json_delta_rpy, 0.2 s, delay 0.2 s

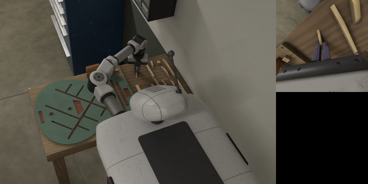R 787 -228 -4, 0 0 -100, -40 -91 0, 7. Base. Camera -342 364 1404, 54 -30 -78, -40 -91 7

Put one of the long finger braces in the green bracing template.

{"arm": {"position": {"x": 0.0, "y": -0.1, "z": 4.8}, "grip": 0.00}}
